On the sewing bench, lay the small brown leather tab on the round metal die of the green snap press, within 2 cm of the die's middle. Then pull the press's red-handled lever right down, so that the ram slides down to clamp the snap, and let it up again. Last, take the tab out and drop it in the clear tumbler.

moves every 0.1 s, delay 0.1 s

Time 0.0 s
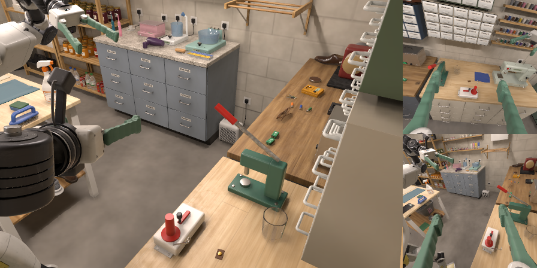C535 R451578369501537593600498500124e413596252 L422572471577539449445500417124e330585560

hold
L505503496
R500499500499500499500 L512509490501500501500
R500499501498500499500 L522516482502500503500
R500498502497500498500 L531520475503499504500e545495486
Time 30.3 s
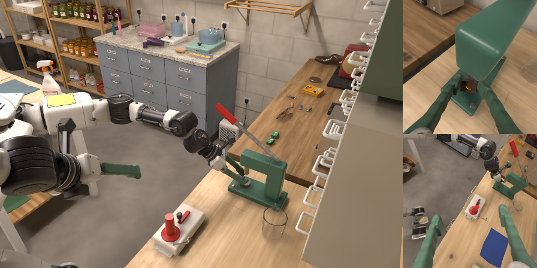C535 R446623377519574565594466511124e432608268 L540704469574567498497500400035e417648508

L473495502e489496523
L483498501
hold
hold
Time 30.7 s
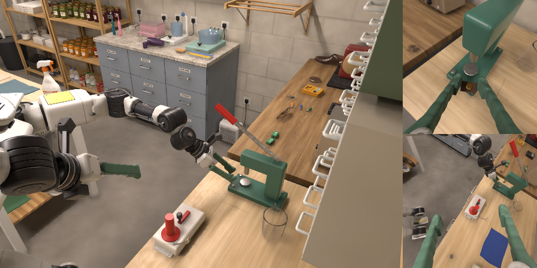C535 R446623377519574565593466511124e432608268 L530702470575567498497500400035e412647517

hold
L497496490500502498500
L495492479500503497500
L493489467499505495500
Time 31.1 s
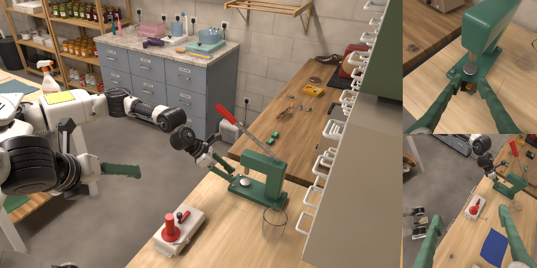C535 R446623377519574565594466511124e432608268 L529701468575566497496500400035e412647518

L495485456499506493500
L500484451498507492500
L507483449498507492500
L515485452498507492500
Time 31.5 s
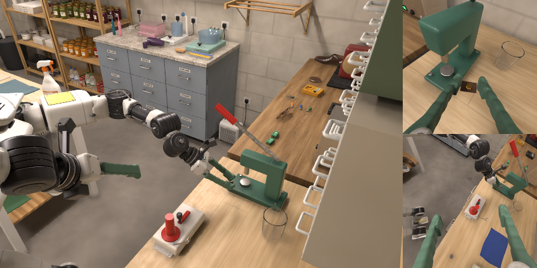C535 R446623377519574565593466511124e432608268 L528695450580559489488499401035e414647514

L522485453498508492500
L527485456498508491500
L531485460498507491500
L534490465499506493500
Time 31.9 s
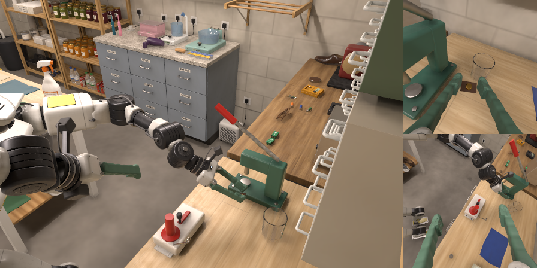C535 R446623377519574565593466511124e432608268 L537689430585548479477499403035e419648503

L536494471499505494500
L534499479
L531503486
L526504490
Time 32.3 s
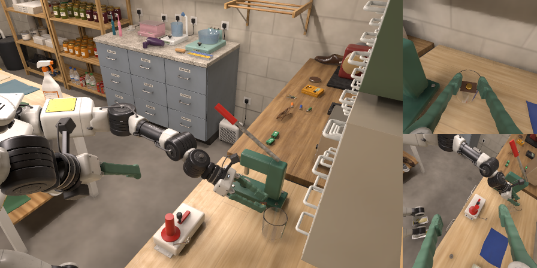C535 R446623377519574565593466511124e432608268 L553686417587542473470500405035e424648485

L521504493500500499500
L513503496
hold
hold
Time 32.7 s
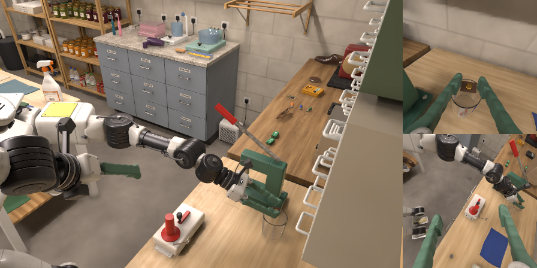C535 R446623377519574565593466511124e432608268 L562687414587541472469500405035e425649468

hold
L501501500
L500504501
L499508501
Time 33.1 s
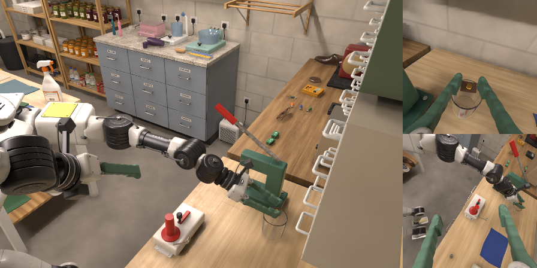C535 R446623377519574565593466511124e432608268 L562688414587541472470500405035e425649467

L500509502
L500508502500500500525
hold
L500501500
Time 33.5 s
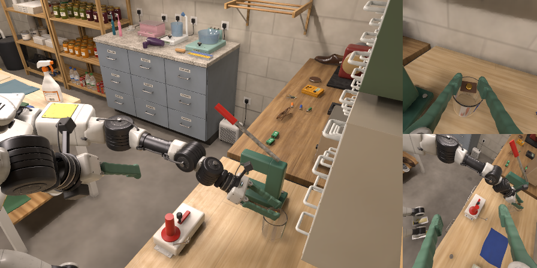C535 R446623377519574565593466511124e432608268 L562691415587541472470500405035e425651468

hold
hold
hold
hold
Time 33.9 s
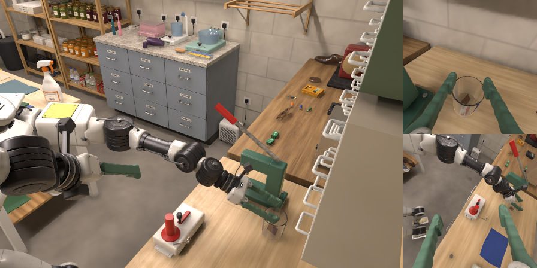C535 R446623377519574565593466511124e432608268 L562691415587541472470500405060e425651468

hold
hold
L493493502
L486486505
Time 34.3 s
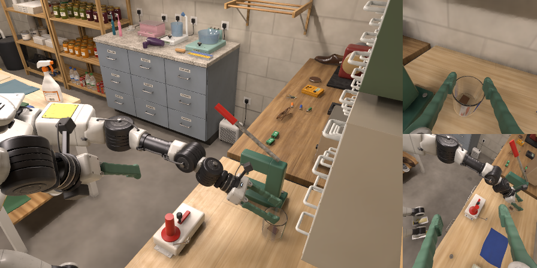C535 R446623377519574565593466511124e432608268 L562691415587541472470500405060e425651468

L479481510
L473479510
L469477511500500500540e494486545
L464475512500500500540e491484546
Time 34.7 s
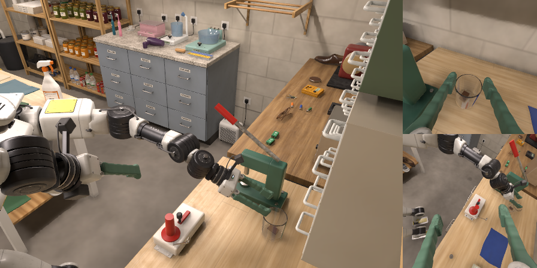C535 R446623377519574565593466511124e432608268 L553684418587541473470500405060e424648485

L462475513500501500540
L464475513500501501540
L470480511500500501540
L479486507500500501528
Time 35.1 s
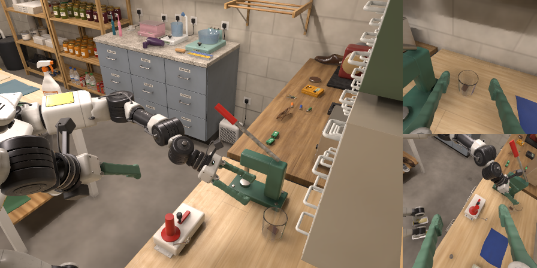C535 R446623377519574565593466511124e432608268 L537673423587540473470501405096e420642503

L489492503
L496497501
hold
hold
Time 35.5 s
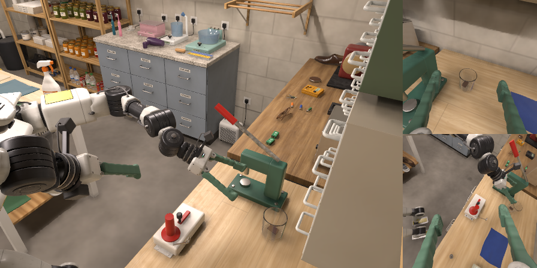C535 R446623377519574565593466511124e432608268 L531669425587541473470500405124e417640508

hold
hold
hold
hold
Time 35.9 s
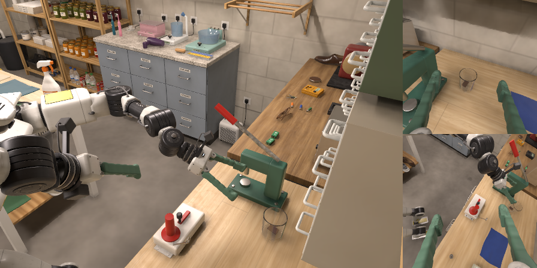C535 R446623377519574565593466511124e432608268 L531669425587541473470500405124e418640508

hold
hold
hold
hold
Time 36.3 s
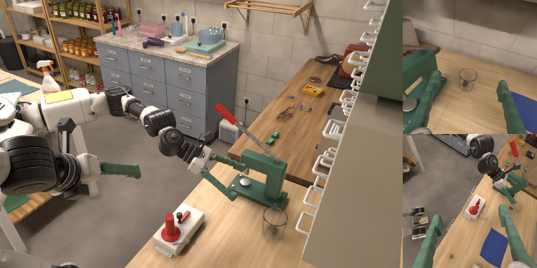C535 R446623377519574565593466511124e432608268 L531669425587541473470500405124e418640508

done
